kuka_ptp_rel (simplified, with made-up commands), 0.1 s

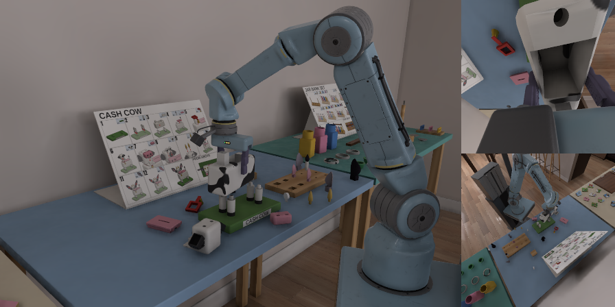R joints -30 21 -45 107 -2 69 63, 505 -37 155, 1 0 -100, -97 23 -1, 57. Torso joints 404. Base. Camera 191 893 461, 29 -92 -27, -95 -31 2

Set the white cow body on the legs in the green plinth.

PTP_REL {A1 1.23, A2 0.23, A3 -0.77, A4 0.78, A5 0.92, A6 -0.57, A7 0.86}
GRIP(47.8)
